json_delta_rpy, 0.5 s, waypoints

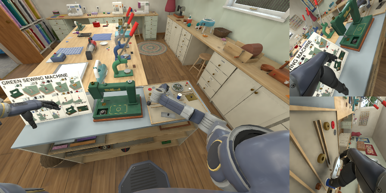R 573 -295 56, 4 -75 -65, 100 5 0, 52, tips 15 1 124, 15 92 126, 6 45 63, -10 42 56, -22 41 51. L 448 435 174, 0 0 -100, -79 62 0, 96, tips 15 12 123, 21 -106 124, 4 -106 125, -13 -107 122, -28 -104 102. Base. Head -11 50. Camera 110 -14 625, 63 -13 -77, -20 -98 0

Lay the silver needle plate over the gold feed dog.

{"right": {"position": {"x": -53.0, "y": 52.8, "z": 39.5}, "rotation": {"roll": -2.3, "pitch": -0.2, "yaw": 31.5}, "grip": 0.39, "thumb": {"thumb_x": 0.7, "thumb_y": 21.7, "thumb_z": -0.2}, "index": {"index_x": 1.1, "index_y": -21.5, "index_z": 0.0}, "middle": {"middle_x": 0.0, "middle_y": 0.1, "middle_z": 0.0}, "ring": {"ring_x": -0.1, "ring_y": 0.2, "ring_z": -0.3}, "little": {"little_x": 0.6, "little_y": -0.4, "little_z": 0.3}}, "left": {"position": {"x": -0.2, "y": 0.1, "z": 0.0}, "rotation": {"roll": 0.1, "pitch": 0.0, "yaw": 0.0}}, "base": {"forward": 0.1, "left": 0.1, "turn_left": 0.0}}
